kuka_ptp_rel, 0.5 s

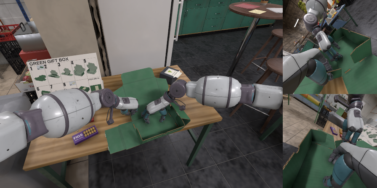R joints 82 32 -85 81 91 -46 -37, 732 -5 802, 0 0 -100, 23 97 0, 56, tips 22 18 153, 30 93 154, 6 95 154. L joints 103 43 -112 87 114 -23 -63, 780 127 861, 32 -2 -95, -13 99 -7, 0, tips 21 -49 152, 30 -65 154, 6 -68 154. Torso joints 508. Base. Camera 243 205 1505, 71 -20 -68, -28 -96 -1

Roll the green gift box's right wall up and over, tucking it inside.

R: PTP_REL {A1 -0.05, A2 -0.12, A3 -0.09, A4 -0.09, A5 -0.09, A6 0.03, A7 0.10}
R: GRIP(40.8)
R: SET_thumb({thumb_x -0.4, thumb_y 0.4, thumb_z -0.1})
R: SET_index({index_x 0.0, index_y -1.0, index_z -0.9})
R: SET_middle({middle_x 0.0, middle_y -1.5, middle_z 0.1})
L: PTP_REL {A1 6.77, A2 -0.75, A3 -12.25, A4 7.89, A5 -26.54, A6 11.99, A7 26.88}
